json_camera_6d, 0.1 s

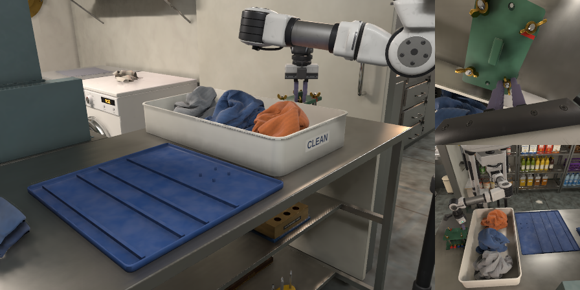R 293 -164 1324, 3 94 33, 98 3 -18, 16. Base. Camera 403, -3 -94 -33
{"arm": {"position": [0.293, -0.164, 1.324], "rotation": [0.177, -0.333, 0.926, 0.984, 0.033, -0.176], "gripper": 0.016}, "base": [0.000, 0.000, 0.000]}

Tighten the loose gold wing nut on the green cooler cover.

{"arm": {"position": [0.293, -0.164, 1.324], "rotation": [0.630, -0.273, 0.728, 0.776, 0.191, -0.601], "gripper": 0.008}, "base": [0.000, 0.000, 0.000]}
